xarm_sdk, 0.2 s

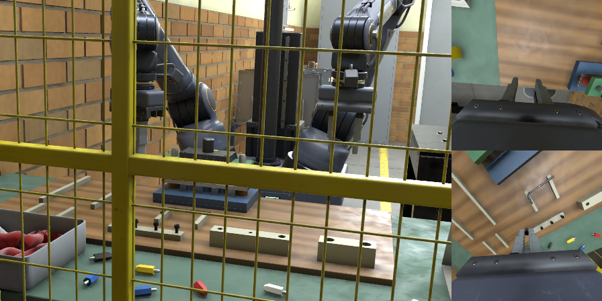R 583 -137 151, 1 0 -100, 46 89 0, 9. L 414 239 165, 0 0 -100, 0 -100 0, 37. Base. Camera 1566 296 376, -95 -25 -20, -26 96 4
right.set_servo_cartesian([583.5, -136.6, 150.9, 179.8, 0.5, 152.8])
right.set_gripper_position(66)
left.set_servo_cartesian([414.2, 239.1, 164.7, -180.0, -0.1, 0.2])
left.set_gripper_position(282)
base.move(0.0, 0.0, 0.0)

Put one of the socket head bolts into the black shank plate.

right.set_servo_cartesian([533.4, -125.1, 173.5, 179.9, 0.2, 162.2])
right.set_gripper_position(0)
left.set_servo_cartesian([414.2, 239.1, 164.8, -180.0, -0.2, 0.2])
base.move(0.1, 0.0, 0.0)
